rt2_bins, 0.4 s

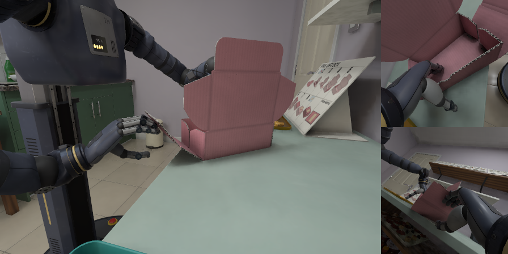R 294 -100 847, 73 59 -34, 27 21 94, 52, tips 15 13 124, 21 80 126, 4 79 126, -13 81 122, -27 83 109. L 456 120 825, -7 11 -99, -63 76 13, 96, tips 15 12 123, 21 -106 124, 4 -105 125, -12 -107 121, -28 -105 102. Base. Camera 496 -507 1011, -22 94 -27, 97 24 1

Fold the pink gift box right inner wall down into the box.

0 130 129 129 128 128 128 116 128 128 128 128 128 128 127 129 127 128 128 128 128 128 128 128 128 128 128 128 128 0 128 128 128 128 128 128 128 127 128 128 128 128 128 128 128 128 128 128
